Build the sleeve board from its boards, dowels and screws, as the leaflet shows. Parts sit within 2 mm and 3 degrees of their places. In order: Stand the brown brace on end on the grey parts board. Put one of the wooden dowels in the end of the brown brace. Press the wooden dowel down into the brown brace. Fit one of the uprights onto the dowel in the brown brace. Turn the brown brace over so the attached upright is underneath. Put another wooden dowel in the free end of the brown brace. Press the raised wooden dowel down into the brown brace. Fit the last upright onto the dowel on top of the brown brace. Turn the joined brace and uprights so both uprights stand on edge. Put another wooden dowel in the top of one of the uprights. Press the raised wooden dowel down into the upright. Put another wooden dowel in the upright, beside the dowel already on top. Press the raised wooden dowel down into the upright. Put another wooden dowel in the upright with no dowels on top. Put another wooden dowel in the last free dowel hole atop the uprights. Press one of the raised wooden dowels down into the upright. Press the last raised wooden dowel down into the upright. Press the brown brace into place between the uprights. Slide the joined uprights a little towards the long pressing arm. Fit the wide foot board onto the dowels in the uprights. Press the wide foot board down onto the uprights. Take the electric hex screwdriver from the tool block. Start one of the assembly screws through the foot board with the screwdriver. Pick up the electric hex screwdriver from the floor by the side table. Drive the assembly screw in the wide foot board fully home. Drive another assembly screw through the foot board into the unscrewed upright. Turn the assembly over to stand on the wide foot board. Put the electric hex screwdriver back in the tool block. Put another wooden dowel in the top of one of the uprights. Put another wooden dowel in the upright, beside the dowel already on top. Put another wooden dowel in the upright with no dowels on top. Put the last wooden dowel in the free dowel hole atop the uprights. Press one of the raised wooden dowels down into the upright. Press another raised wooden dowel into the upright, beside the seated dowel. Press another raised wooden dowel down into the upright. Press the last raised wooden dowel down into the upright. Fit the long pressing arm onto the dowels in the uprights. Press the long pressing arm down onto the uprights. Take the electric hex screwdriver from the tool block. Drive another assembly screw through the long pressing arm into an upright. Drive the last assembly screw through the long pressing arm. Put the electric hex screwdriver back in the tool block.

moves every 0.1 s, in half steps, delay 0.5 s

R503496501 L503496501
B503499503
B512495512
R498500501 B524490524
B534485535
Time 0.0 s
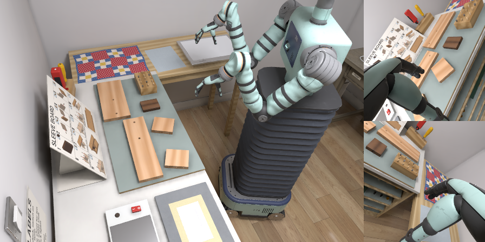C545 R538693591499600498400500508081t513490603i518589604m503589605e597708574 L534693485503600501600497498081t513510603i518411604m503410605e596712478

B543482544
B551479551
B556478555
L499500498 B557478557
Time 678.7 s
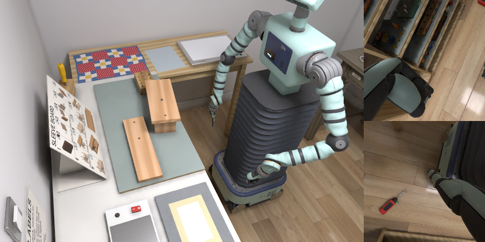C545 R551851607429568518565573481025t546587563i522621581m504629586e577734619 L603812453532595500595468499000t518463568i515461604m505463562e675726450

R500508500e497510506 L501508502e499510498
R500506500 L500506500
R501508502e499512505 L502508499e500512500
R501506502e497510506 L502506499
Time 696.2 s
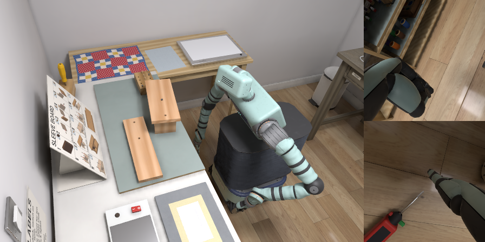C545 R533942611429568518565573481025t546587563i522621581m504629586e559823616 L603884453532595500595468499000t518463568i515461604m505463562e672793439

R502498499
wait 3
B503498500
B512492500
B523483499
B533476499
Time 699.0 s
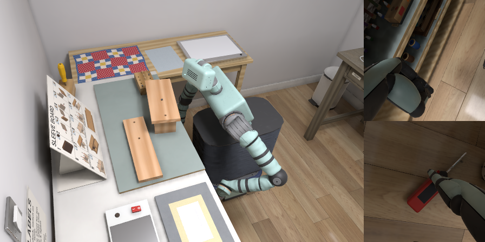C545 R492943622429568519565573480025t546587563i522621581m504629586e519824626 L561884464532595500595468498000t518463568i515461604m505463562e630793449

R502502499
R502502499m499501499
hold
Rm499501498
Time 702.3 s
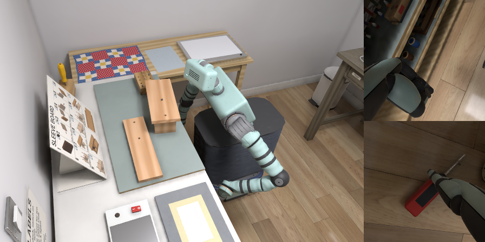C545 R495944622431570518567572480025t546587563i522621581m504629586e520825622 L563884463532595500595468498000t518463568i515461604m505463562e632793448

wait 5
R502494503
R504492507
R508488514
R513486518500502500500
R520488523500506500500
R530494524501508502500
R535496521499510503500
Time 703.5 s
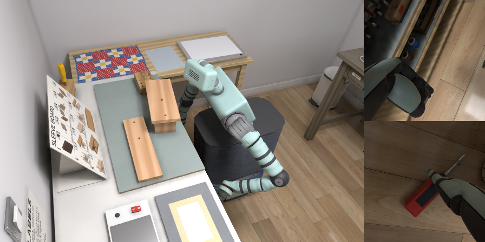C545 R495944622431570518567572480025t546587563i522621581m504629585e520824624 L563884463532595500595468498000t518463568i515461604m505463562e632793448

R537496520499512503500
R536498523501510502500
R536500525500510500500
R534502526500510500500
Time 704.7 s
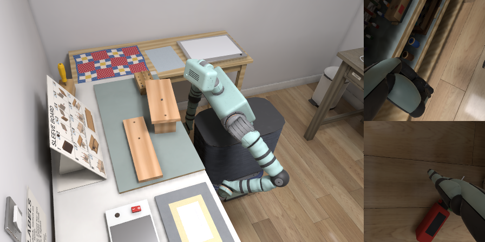C545 R514942638434568532560573468025t546587563i522621581m504629585e537823632 L563884463532595500595468498000t518463568i515461604m505463562e632793448

hold
hold
hold
hold
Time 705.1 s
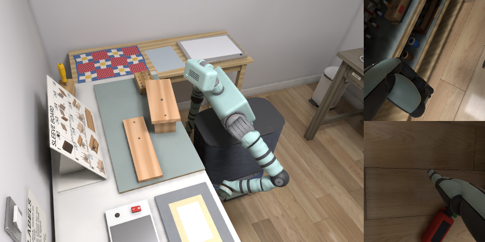C545 R518943642435568534559573466025t546587563i522621581m504629585e540823631 L563884463532595500595468498000t518463568i515461604m505463562e632793448

hold
R497498499
hold
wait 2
B500498505
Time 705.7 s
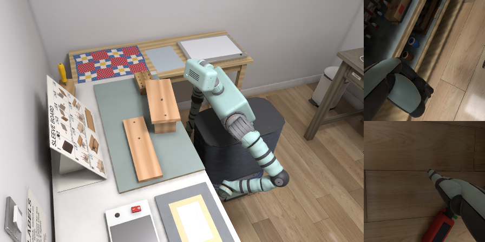C545 R518943642436568535559573466025t546587563i522621581m504629585e540823631 L563884463532595500595468498000t518463568i515461604m505463562e632793448

B500490518
R500500500 B501481536
R500502500498500501500 B502474550
B502471556
B502471555
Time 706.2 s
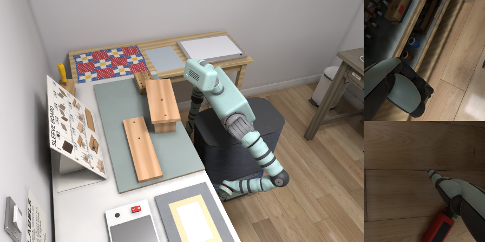C545 R518943642436568535559573466025t546587563i522621581m504629585e539823631 L563884463532595500595468498000t518463568i515461604m505463562e633793449

B502476547
B501484532
B500493514
hold
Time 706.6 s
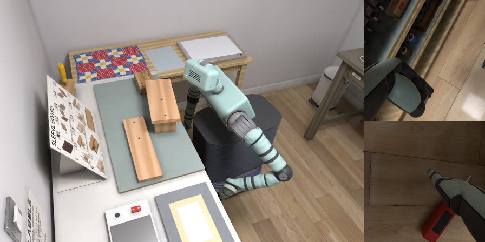C545 R504943640431568526562573473025t546587563i522621581m504629585e525824631 L571884467532595504594468510000t518463568i515461604m505463562e643793464

hold
hold
hold
hold
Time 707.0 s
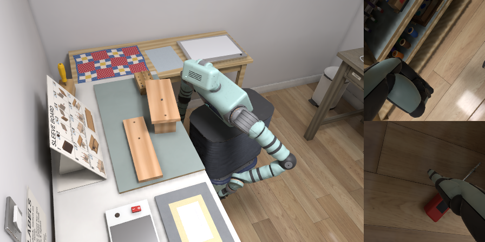C545 R491943636429568518565573481025t546587563i522621581m504629585e515824630 L579884473532595508592467521000t518463568i515461604m505463562e649793476

R499498498501500502500
R495500496500500504500
R494504494500500504500
R492504491501500506500
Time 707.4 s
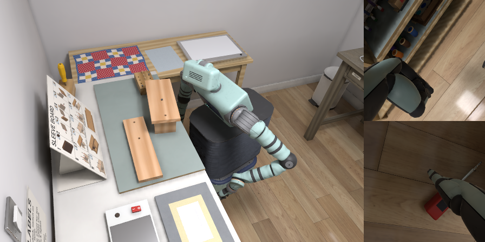C545 R491943636429568518565573481025t546587563i522621581m504629585e515824630 L579884473531595508592468521000t518463568i515461604m505463562e649793476

R488502491501500509500
R499502494501500506500e512512465
R507504496
R502504492503500501500e492506475
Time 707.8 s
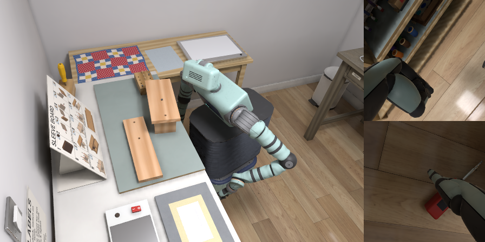C545 R491943635428567518564575481025t546587563i522621581m504629585e517825628 L579884473531595508592468521000t518463568i515461604m505463562e649793476

R497502490501500502500
R498498492e488502484
R500500496
hold
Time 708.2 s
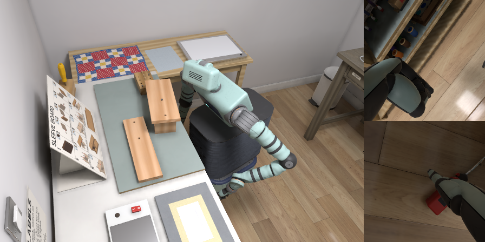C545 R489944633425563519561577481025t546587563i522621581m504629585e519827622 L579884473531595508592468521000t518463568i515461604m505463562e649793475

R500500496
R499498494
R499498494
R499498494e504500500
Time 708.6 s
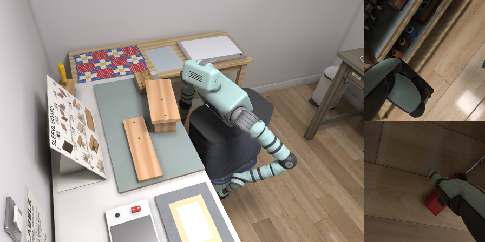C545 R489945632424563519560578482025t546587563i522621581m504629585e517828618 L579884473531595508592468521000t518463568i515461604m505463562e649793476

R500496496
R500496496m500500501e514500508
R493492495m499500501
R494492494m498500500e506494522
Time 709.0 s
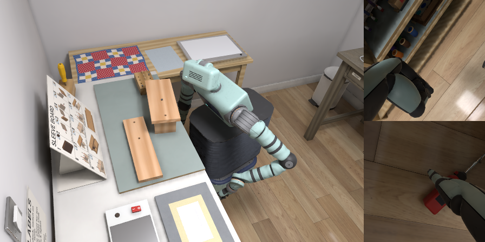C545 R489945631424563519560578482025t546587563i522621581m504629585e516828617 L579884473531595508592468521000t518463568i515461604m505463562e649793476

R500492493m498498502
R506494494m497496504
Rm497501499
R498494497m497502497
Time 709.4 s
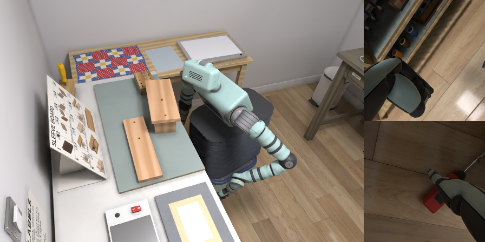C545 R488945630425563519560578482025t546587563i522621581m505630585e518828618 L579884473531595508592468521000t518463568i515461604m505463562e649793476

R499494494m497503496
R500494496m497502496
R499494494m497503495
Rm497503494
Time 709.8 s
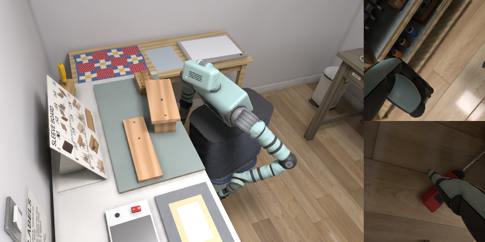C545 R488944628424563519560578483024t546587563i522621581m505626589e519827623 L579884473531595508592468521000t518463568i515461604m505463562e649793475

R499496494m497503494
R497496495m497503494
Rm497503493
hold
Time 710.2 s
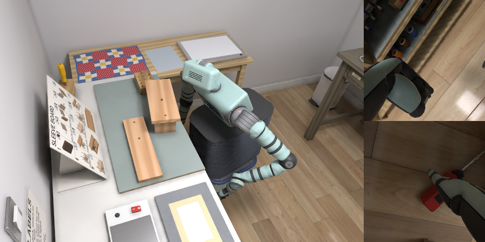C545 R488944628425563519560578483024t546587563i522621581m504627589e519826625 L579884473531595508592468521000t518463568i515461604m505463562e649793476

Rm497502493
hold
hold
hold
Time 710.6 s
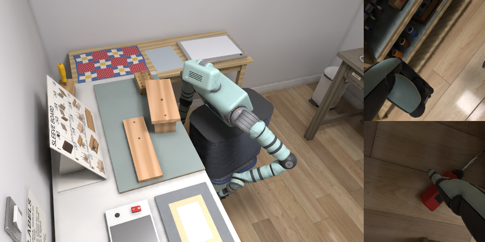C545 R488943627425563519560578483024t546587563i522621581m504627588e519826625 L579884473531595508592468521000t518463568i515461604m505463562e649793476

Rm499501500
hold
Rm499500501
Rm499500501
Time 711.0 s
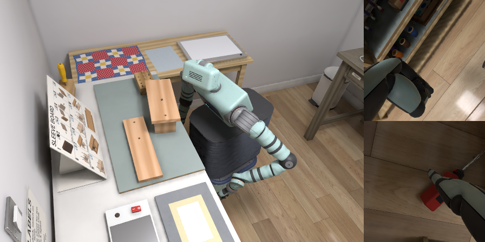C545 R488943626424563519560578482025t546587563i522621581m502630581e519826625 L579884473531595508592468521000t518463568i515461604m505463562e649793476

Rm500500501
R499498498m500500502
hold
R500496496m499499502
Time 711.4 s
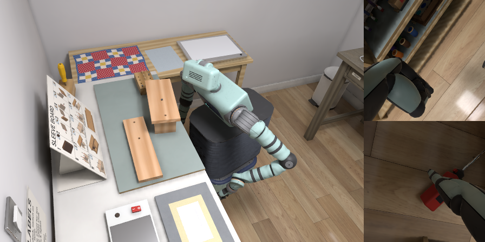C545 R488943627424563519560578482026t546587563i522621581m503630581e519826625 L579884473531595508592468521000t518463568i515461604m505463562e649793475

R499496494
R497496495m497499502
R497494495m497499502
R499494494m496498503
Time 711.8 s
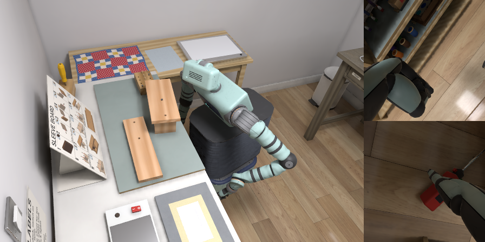C545 R488943626425563519560578482026t546587563i522621581m505630583e519826625 L579884473531595508592468521000t518463568i515461604m505463562e649793475

R498496492m497498503
R498496492m497498503
R499496494
R497496495m501500500
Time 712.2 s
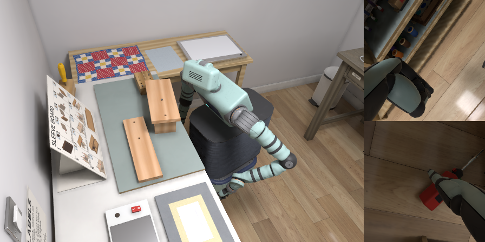C545 R487943625425563519560578482026t546587563i522621581m505630584e519825626 L579884473531595508592468521000t518463568i515461604m505463562e649793475

R499496494
R500496496m502500499
R500496496
R499498494m501500500
